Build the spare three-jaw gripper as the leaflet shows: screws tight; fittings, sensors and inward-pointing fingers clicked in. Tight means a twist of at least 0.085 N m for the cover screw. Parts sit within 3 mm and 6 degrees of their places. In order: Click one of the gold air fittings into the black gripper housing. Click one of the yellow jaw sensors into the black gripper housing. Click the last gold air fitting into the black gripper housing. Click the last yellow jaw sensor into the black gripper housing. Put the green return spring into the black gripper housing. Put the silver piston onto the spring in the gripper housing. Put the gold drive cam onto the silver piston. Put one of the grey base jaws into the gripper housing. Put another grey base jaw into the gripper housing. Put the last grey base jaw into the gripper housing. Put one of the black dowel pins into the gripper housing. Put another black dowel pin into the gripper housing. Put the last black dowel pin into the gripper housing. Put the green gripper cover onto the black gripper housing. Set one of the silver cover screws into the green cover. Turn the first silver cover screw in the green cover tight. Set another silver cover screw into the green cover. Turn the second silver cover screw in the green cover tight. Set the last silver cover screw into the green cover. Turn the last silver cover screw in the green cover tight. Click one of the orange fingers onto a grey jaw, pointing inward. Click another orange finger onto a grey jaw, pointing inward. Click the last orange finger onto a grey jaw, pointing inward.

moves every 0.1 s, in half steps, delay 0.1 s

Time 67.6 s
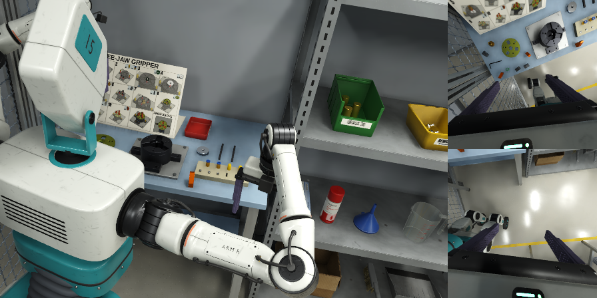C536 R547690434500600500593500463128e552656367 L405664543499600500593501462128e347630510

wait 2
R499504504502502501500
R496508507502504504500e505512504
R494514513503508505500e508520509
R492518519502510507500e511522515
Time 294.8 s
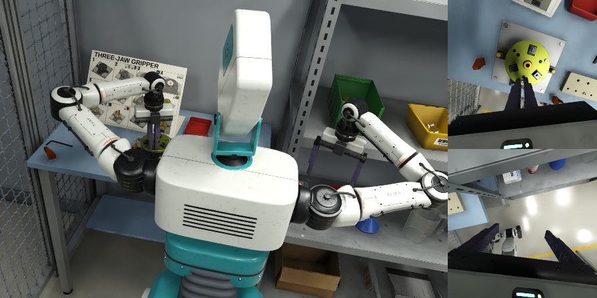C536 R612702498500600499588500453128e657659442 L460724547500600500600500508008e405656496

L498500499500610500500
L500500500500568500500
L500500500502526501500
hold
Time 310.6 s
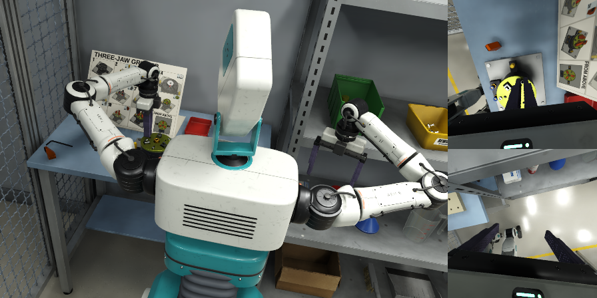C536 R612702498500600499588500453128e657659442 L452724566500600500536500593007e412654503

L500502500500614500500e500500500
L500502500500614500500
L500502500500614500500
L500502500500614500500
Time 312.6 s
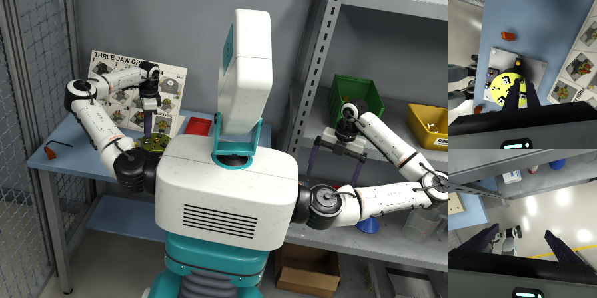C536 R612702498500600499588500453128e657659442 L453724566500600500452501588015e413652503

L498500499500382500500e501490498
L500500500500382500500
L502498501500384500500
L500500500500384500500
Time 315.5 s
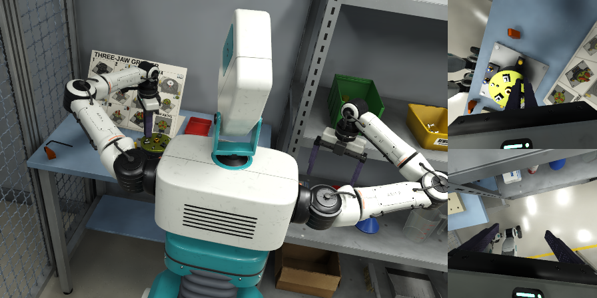C536 R612702498500600499588500453128e657659442 L453724566501600499481501598008e413653503

L498500499502618501500
L498500499500618500500
L498500499499620502500e502500501
L498498499499620502500
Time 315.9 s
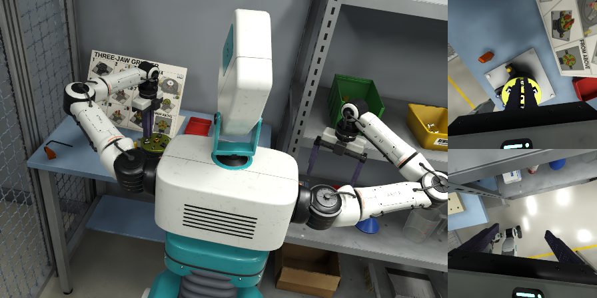C536 R612702498500600499588500453128e657659442 L452724566500600500565500576008e412654503

L498498499499618502500
L498498499500618500500
L498498499500610500515
L498498499502558501508
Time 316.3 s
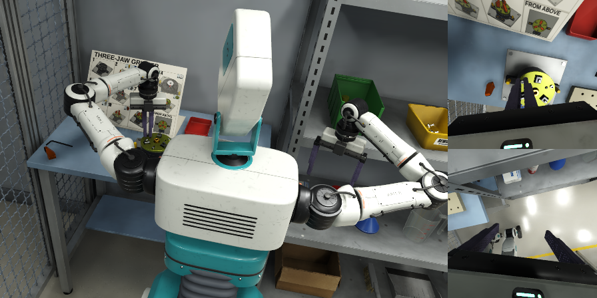C536 R612702498500600499588500453128e657659442 L452724567500600500600500498008e412656503

L500498500500496500500e501492498
L500498500500440500500e503488500
L502500501500402500500
L501500498499384502500
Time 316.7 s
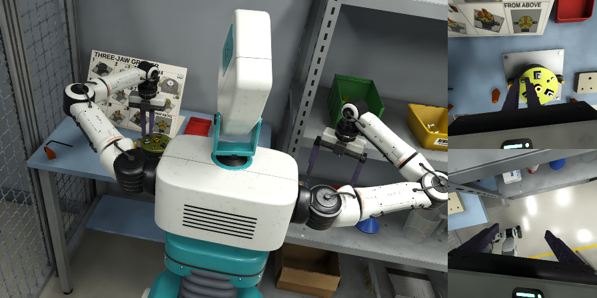C536 R612702498500600499588500453128e657659442 L451724567500600500599500512016e412655503

L500500500500382500500
L500500500500382500500
L500500500500382500500e501490498
L500500500500384500500
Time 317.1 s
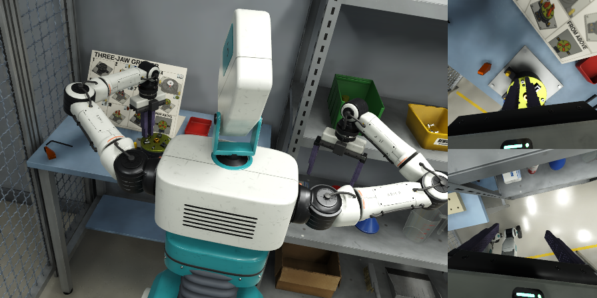C536 R612702498500600499588500453128e657659442 L452724566499600499553501585016e412654503

L500498500500384500500
L500500500500382500500
L500500500501382498500e500490497
L500500500501382498500
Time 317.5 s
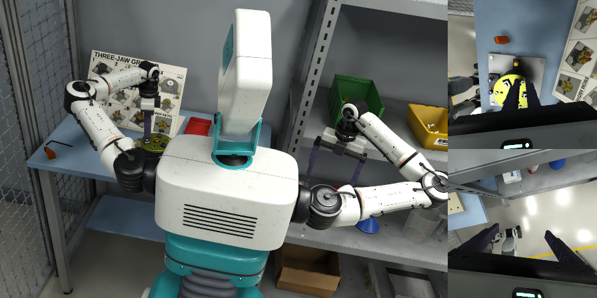C536 R612702498500600499588500453128e657659442 L452724566500600499468501595016e413652503

L500500500500384500500
L500500500500384500500
L500500500500382500500e501490498
L500500500500382500500
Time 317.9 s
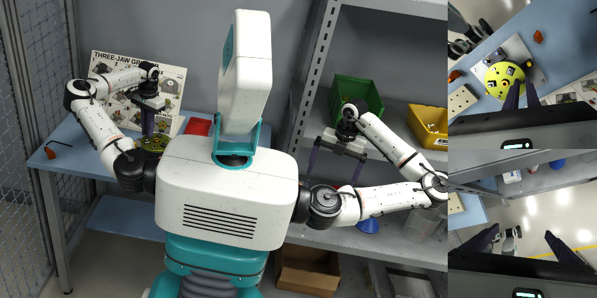C536 R612702498500600499588500453128e657659442 L453724566501600500407501536016e413651503

L502500501500382500500
L500500500500384500500
L500500500500390500484e504488498
L500500500500420500500
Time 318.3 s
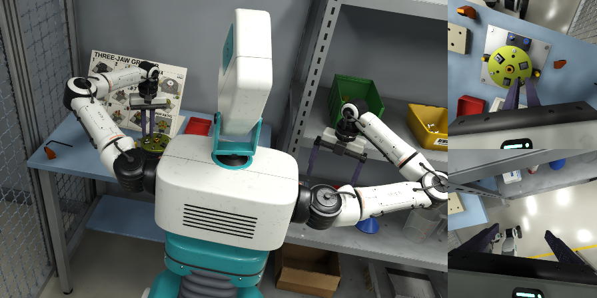C536 R612702498500600499588500453128e657659442 L453724567501600500413501451016e413649503

L502500501500456500500
L498500499500480500500
hold
hold
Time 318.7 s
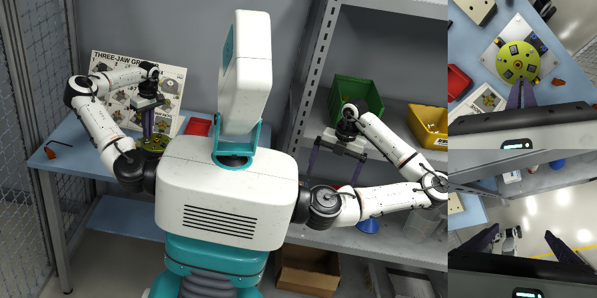C536 R612702498500600499588500453128e657659442 L453724567501600501432501427007e413648503

hold
hold
L500500500499550502500
L500500500499600502500
L498500499500618500500
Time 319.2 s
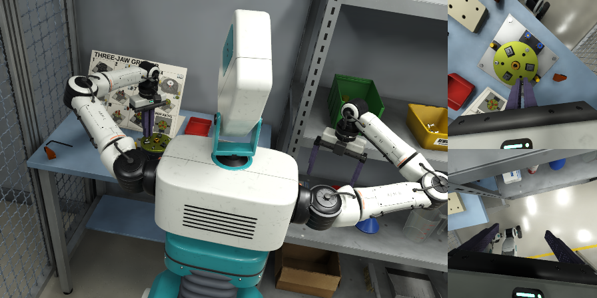C536 R612702498500600499588500453128e657659442 L453724567500600500410500456007e414650503

L498500499501618498500e496504499
L500500500500620500500
L500500500500620500500
L500500500500618500500
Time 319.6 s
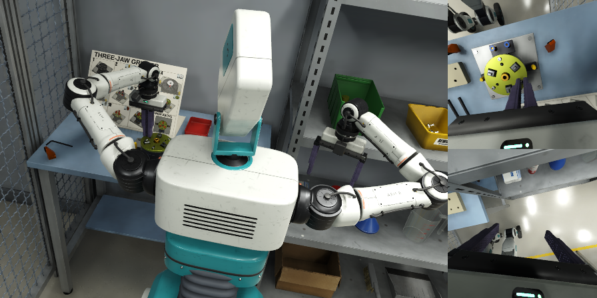C536 R612702498500600499588500453128e657659442 L453724566501600500410501543007e413651503

L501500498500618500500
L500500500500620500500e498502499
L501500498500620500500
L501500498500618500500
